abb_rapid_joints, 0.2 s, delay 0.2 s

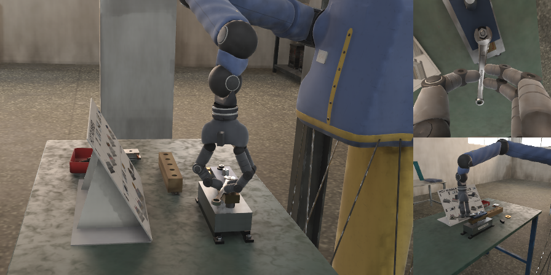R joints 104 -12 -106 79 -72 19 40, 678 338 138, -5 3 -100, -79 61 6, 5, tips 0 -15 159, 15 13 161, -15 12 161. Torso joints 725. Base. Camera 1184 1355 604, -39 -88 -29, -92 39 5
MoveAbsJ [103.7,-11.7,-106.2,79.4,-71.6,19.0,40.3], vmax, fine, tool0;
g_MoveTo 5.4;
Set_thumb [0.0,-15.2,158.9];
Set_index [15.2,13.0,160.6];
Set_middle [-15.2,12.5,160.9];
Set_torso [724.9];
Set_base [0.0,0.0,0.0];

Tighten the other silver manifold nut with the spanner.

MoveAbsJ [104.1,-9.8,-107.0,80.3,-70.2,18.6,56.2], vmax, fine, tool0;
g_MoveTo 0.0;
Set_thumb [0.0,-4.0,151.5];
Set_index [15.2,1.0,153.5];
Set_middle [-15.2,3.2,156.0];
